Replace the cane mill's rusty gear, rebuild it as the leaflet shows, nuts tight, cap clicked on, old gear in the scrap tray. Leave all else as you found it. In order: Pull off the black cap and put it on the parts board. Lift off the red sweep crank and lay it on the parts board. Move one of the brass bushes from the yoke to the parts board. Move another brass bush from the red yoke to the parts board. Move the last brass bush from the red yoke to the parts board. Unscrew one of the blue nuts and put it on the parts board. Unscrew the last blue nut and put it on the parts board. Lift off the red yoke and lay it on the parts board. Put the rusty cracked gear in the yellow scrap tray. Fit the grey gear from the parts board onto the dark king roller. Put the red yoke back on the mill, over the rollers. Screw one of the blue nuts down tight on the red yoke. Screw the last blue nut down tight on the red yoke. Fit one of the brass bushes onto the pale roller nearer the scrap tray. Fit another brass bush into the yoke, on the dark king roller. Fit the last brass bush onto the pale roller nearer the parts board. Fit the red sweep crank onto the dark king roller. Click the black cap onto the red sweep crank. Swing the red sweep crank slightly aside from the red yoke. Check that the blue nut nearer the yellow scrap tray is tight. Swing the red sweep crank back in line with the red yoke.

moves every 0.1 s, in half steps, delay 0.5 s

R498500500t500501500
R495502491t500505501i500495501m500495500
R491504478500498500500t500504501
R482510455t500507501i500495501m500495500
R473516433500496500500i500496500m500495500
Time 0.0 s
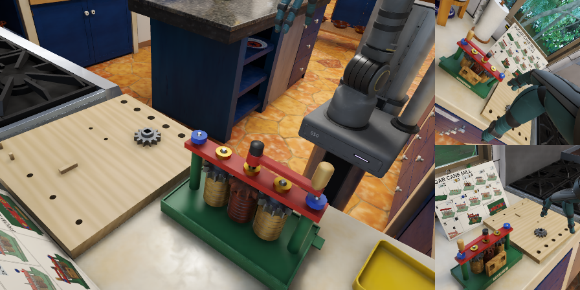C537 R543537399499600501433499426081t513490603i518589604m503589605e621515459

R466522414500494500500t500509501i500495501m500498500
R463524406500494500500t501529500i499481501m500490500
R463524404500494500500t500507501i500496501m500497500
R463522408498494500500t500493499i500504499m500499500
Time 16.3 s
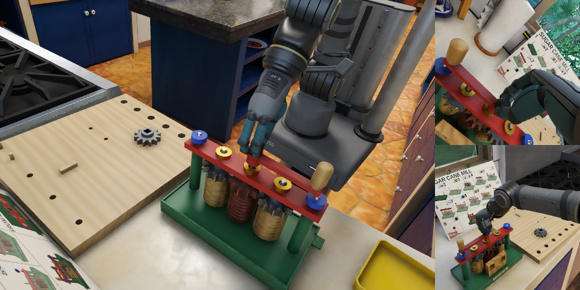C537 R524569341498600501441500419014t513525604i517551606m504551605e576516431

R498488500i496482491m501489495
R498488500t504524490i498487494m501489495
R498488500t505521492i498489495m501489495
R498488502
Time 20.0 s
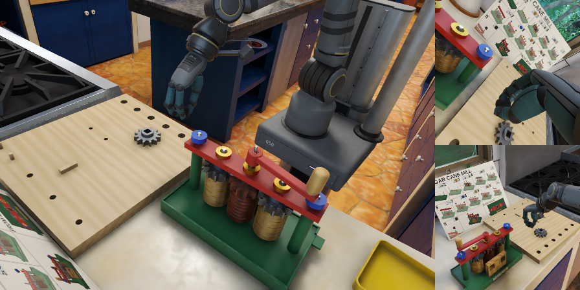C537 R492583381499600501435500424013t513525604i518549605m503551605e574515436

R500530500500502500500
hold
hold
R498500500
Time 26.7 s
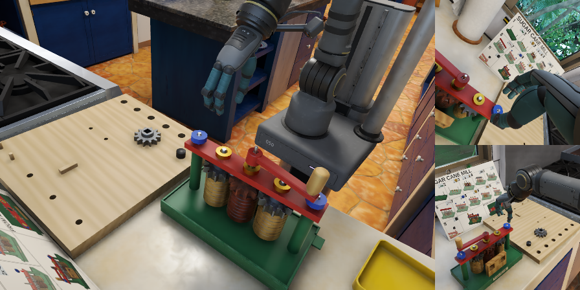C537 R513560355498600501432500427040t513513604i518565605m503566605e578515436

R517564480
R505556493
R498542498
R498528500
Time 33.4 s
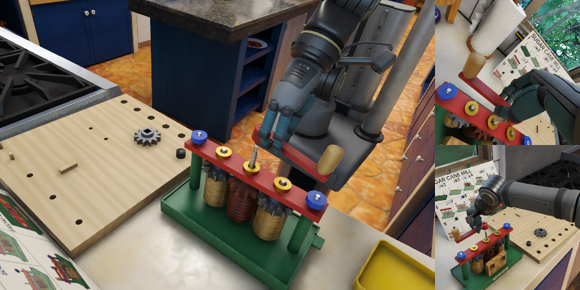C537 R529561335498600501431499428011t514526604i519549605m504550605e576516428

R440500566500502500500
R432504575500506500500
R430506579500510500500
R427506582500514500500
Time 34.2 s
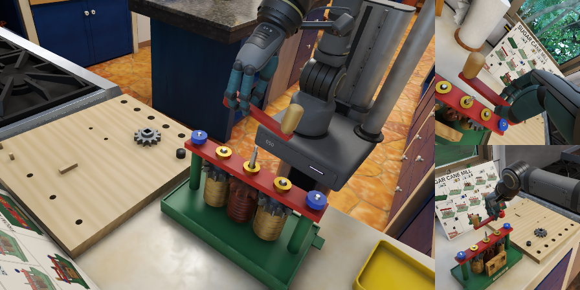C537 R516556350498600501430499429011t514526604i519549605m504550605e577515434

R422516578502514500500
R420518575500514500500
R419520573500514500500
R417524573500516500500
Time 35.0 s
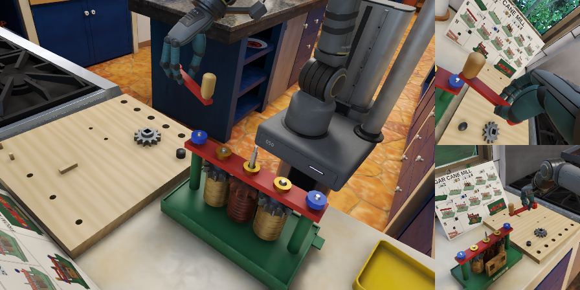C537 R489560378499600501418500443011t514526604i519549605m504550605e576515437

R416530565500514502500
R414530564500516500500
R414530564500516500500
R416532565500516500500
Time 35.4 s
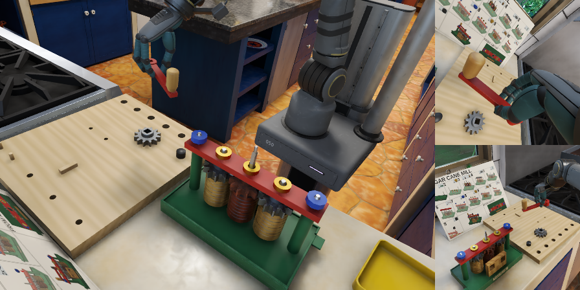C537 R475565391500600501413500451011t514526604i519549605m504550605e569516434

R418536563500514502500
R425550558500514502500
R434564551500514502500
R448576539
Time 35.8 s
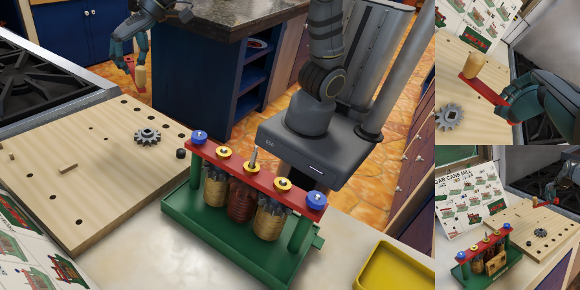C537 R460570402499600501409500458011t514526604i519549605m504550605e560519432

R463582529
R479582517
R489578506
R496568501
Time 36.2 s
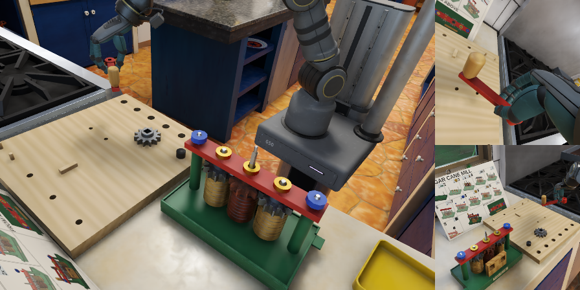C537 R445577413499600501406500467011t514526604i519549605m504550605e548525431

R498558500
R500546500
R502536500
R502526498
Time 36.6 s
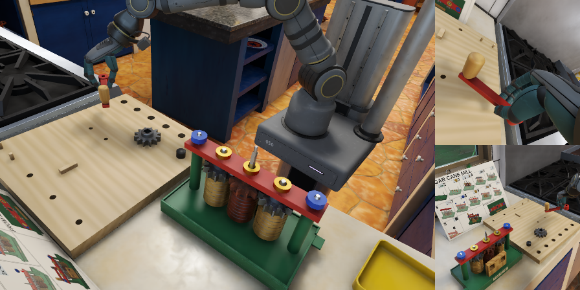C537 R439592418499600501405500470011t514526604i519549605m504550605e540531431

R500518500
R500508500
R500502500
hold
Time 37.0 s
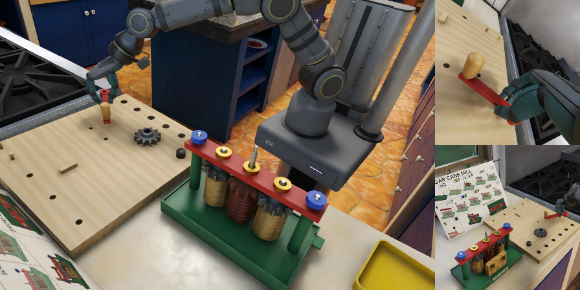C537 R439602418499600501405499470011t514526604i519549605m504550605e538533432

hold
hold
hold
hold
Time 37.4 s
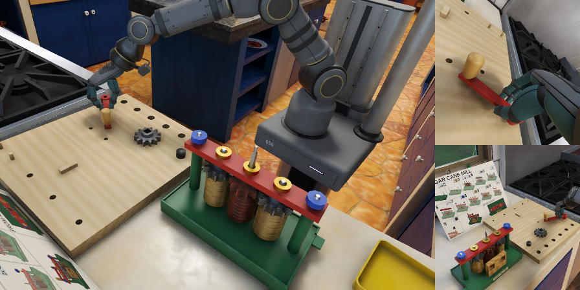C537 R439605418499600501405499470011t514526604i519549605m504550605e537534432

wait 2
R502502498
R502504498
R502508498
R500508500
R500510500
R500510500
R500510498
R500510500
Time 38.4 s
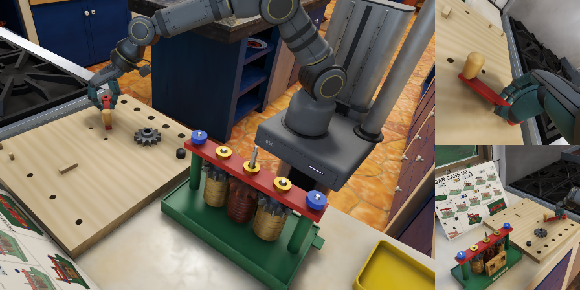C537 R439606418499600501405499470011t514526604i519549605m504550605e537533432

R500498500
R500498500
hold
hold
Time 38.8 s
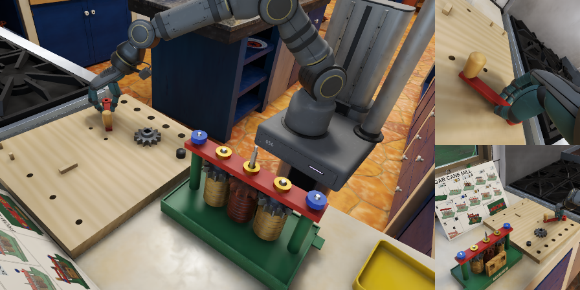C537 R439607418499600501405499470011t514526604i519549605m504550605e536534432

hold
hold
Rt502517494m500493497
Rt501509498i499494498m500497499
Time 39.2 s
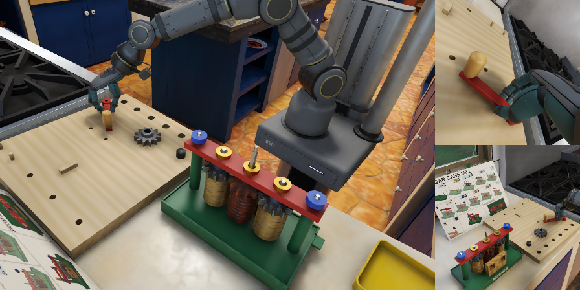C537 R439608418499600501405499470010t514526604i519549605m504549605e536534432

Rt500499500i500501500m500501500
hold
Rt500499500i500502500m500502500
Rt500499500i500502500m500502500
Rt500497500i500503500m500503500
Rt500491500i500510500m500510500
Rt499487500i499515500m500514500
Rt499489500i499514500m500514500
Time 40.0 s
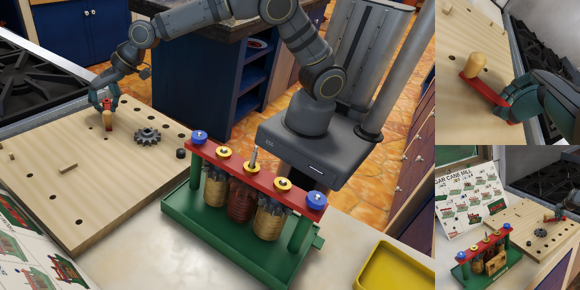C537 R439608418499600501405499470014t514524605i519551606m504551605e536534432

hold
hold
hold
hold
hold
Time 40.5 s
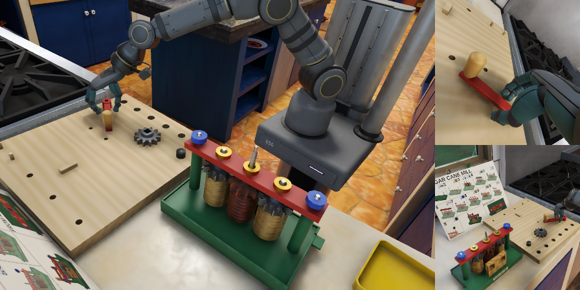C537 R439608418499600501405499470036t513514605i519563606m504563605e536534432

hold
R500496498
R498488498
R498476498
R498462500
R500448500
R500434500
R502418498
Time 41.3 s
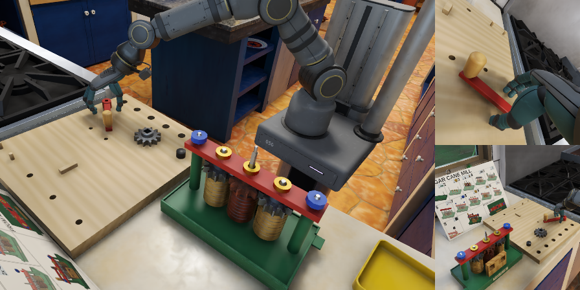C537 R439608418499600501405499470046t513510605i518568606m504569605e536534432

R505404497
R514396488500494500500
R526392475500486500500
R545402456500478498500
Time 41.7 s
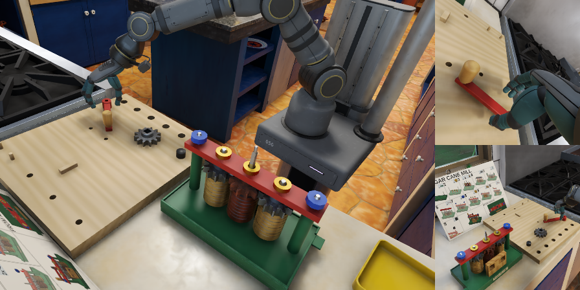C537 R439602418499600501405499470046t513510605i518568606m504569605e538533432

R561418442500476498500
R575444426500476498500
R584464419500478500500
R589480416500478500500
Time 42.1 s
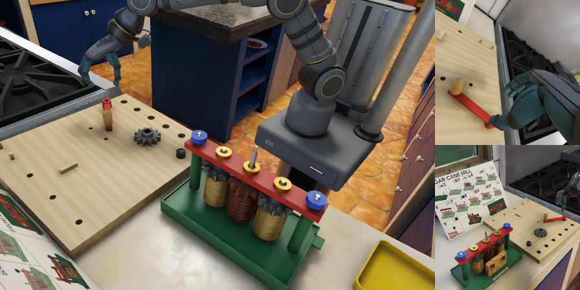C537 R440586417499600501405499469046t513510605i518568606m504569605e541530432

R591486416500476500500
R591492414500476498500
R589494414500476498500
R590494412500478498500
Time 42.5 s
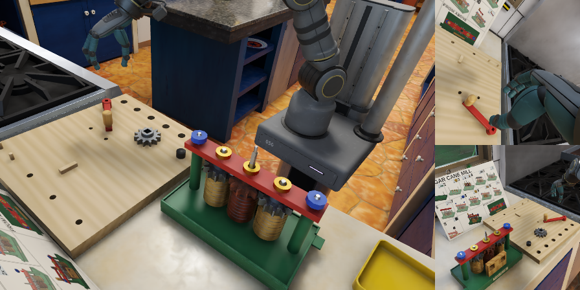C537 R450571408499600501410499456046t513510605i518568606m504569605e549524432

R589492414500478498500
R589492414500476500500
R589492414500476500500
R587494414500476500500
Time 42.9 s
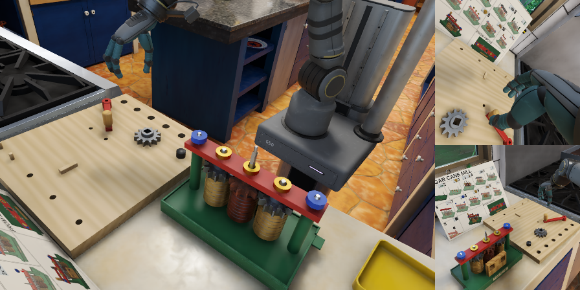C537 R466568393498600501417499444046t513510605i518568606m504569605e561519432

R588494412500478498500
R588494412500478498500
R587496414500478498500
R582508421
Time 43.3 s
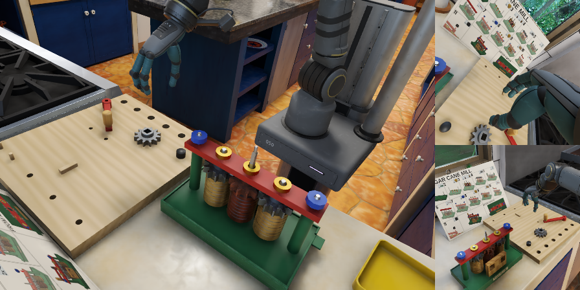C537 R482567378498600501426499433046t513510605i518568606m504569605e569516433

R570524433
R549544455498498500500
R526556475
R509558491
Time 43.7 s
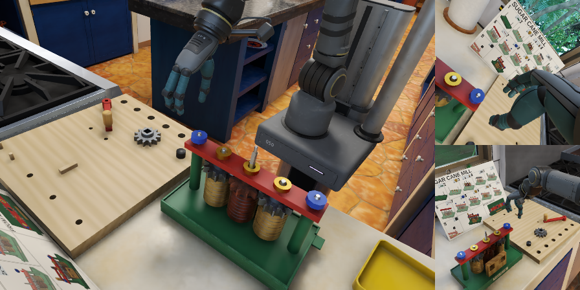C537 R498566363498600501436500424046t513510605i518568606m504569605e573516433

R502550498
R500536500
R498524500
hold
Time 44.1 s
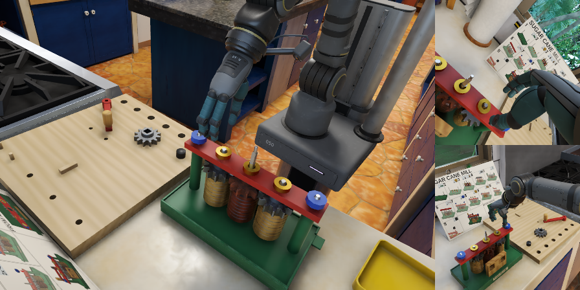C537 R511569350498600501441500419046t513510605i518568606m504569605e574516432

hold
hold
R500500502
hold
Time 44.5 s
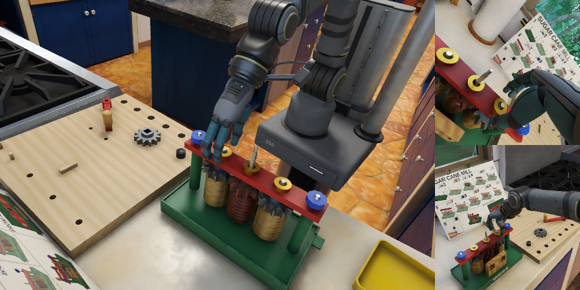C537 R512578349498600500441499419046t513510605i518568606m504569605e574516431

hold
R498498500t500504500i499497500m499497500
R496498501t500506500i499495500m499495500
Rt500506500i500495500m500495500
Rt500505500i500494500m500495500
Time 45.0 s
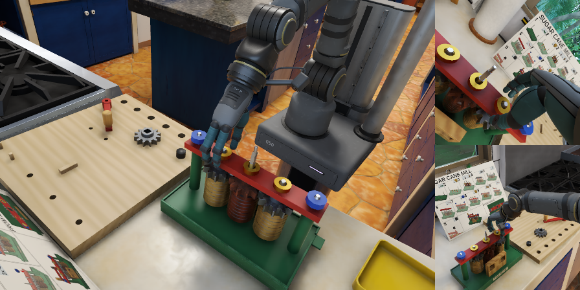C537 R512580349498600500441499419046t513510605i518568606m504569605e573516431

Rt500504500i500494500m500495500
Rt500504500i500494500m500495500
Rt500504500i500494500m500495500
Rt500505500i500494500m500495500
Rt500505500i500494500m500495500
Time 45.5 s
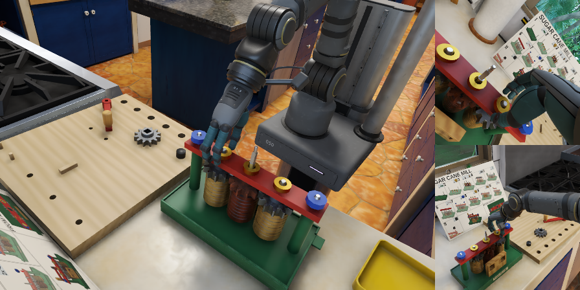C537 R512580349498600500441499419037t513514605i517564606m503565605e573516431

Rt500502499i500498499m500499499
Rt500506498i500496498m500498498
Rt501510497i500493497m500496498
Rt501511498i500491498
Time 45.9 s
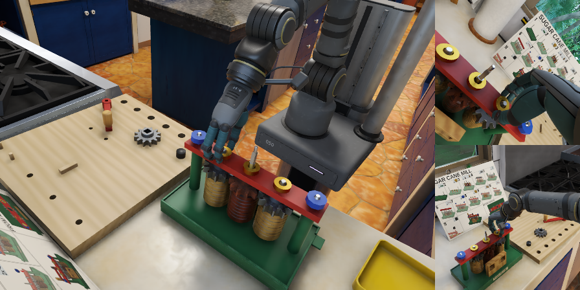C537 R512579349498600500441499419027t513518605i518558606m503559605e573516431

R500500500t501511498
hold
hold
hold
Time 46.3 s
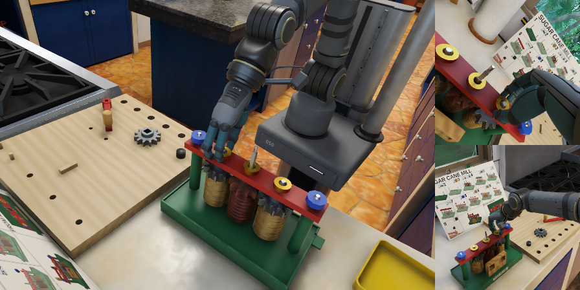C537 R512579349498600500441499419025t513520604i518556605m503558605e573516431

hold
R500498500
R500494500
R500490500
R500486502
R498486502t501508498i499493498
R498486500
R498484500
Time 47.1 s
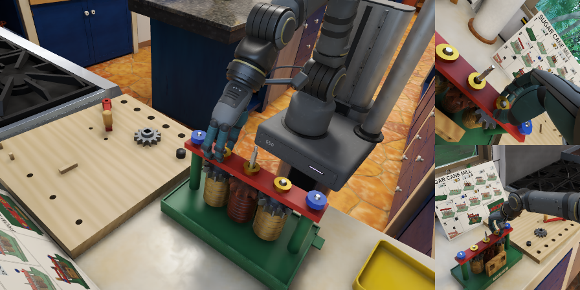C537 R512579349498600500441499419024t513520605i518556606m503558605e573516431

R498482500
R498484500
R498486500
R500486500
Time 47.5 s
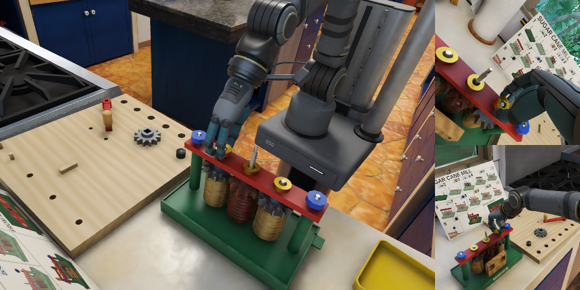C537 R512577349498600500441499419021t513522604i518555606m503556605e574516431

R500484500
R498486500
R498488502
R498492502
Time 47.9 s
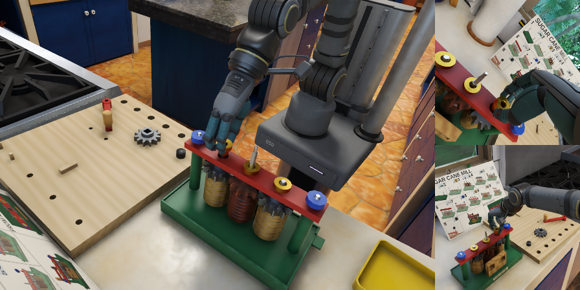C537 R512575349498600500441499419021t513521604i518555606m503556605e574516431

hold
hold
hold
hold
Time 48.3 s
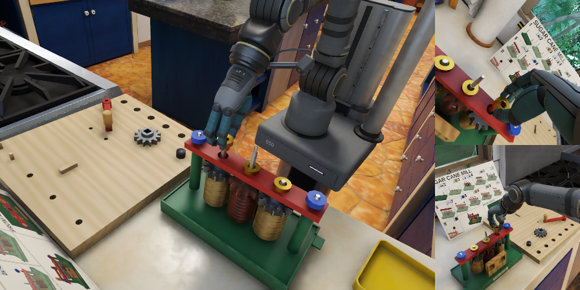C537 R512572349498600500441499419021t513521604i518555606m503556605e574516432

hold
R500494502
R501486504
R504474511
R503468519
R492472539500504500500
R479482560500508500500
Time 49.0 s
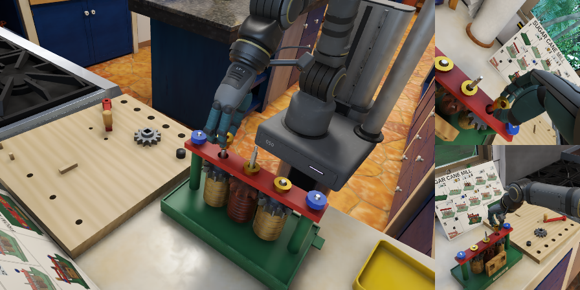C537 R512571349498600500441499419021t513521604i518555606m503556605e574516432

R466494580500514498500
R456504593500518498500
R452510596502522500500
R449514598502524500500
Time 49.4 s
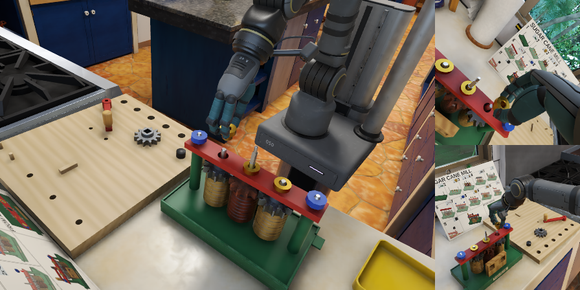C537 R513567351498600500441499419021t513521604i518555606m503556605e576515433

R450518594502526500500
R448524592500524500500
R447530589500524500500
R445536589500524500500
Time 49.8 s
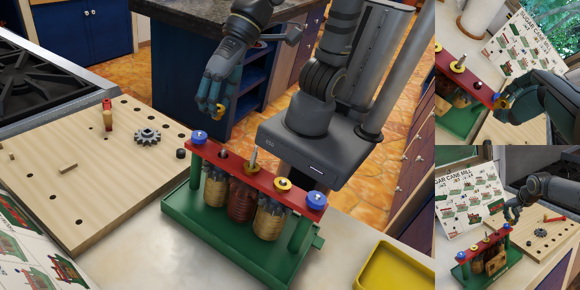C537 R507566365499600500434499425021t513521604i518555606m503556605e579515438

R443542587502524500500
R441546584502524500500
R442550580500524500500t500509498
R444558577500526500500t500510498i499492498m500497500
